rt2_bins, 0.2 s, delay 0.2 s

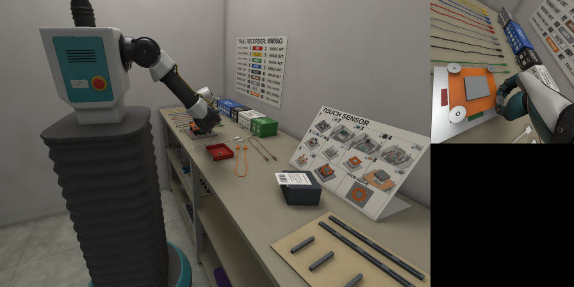R 422 -455 77, 0 1 -100, 88 -47 0, 18, tips 12 28 124, 24 61 125, 7 61 126, -9 41 57, -21 40 52. Base. Camera -892 -301 534, 90 -13 -41, -15 -99 -1

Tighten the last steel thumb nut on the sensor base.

0 128 128 128 129 128 52 251 128 128 128 128 128 128 128 128 128 128 128 128 128 128 128 128 128 128
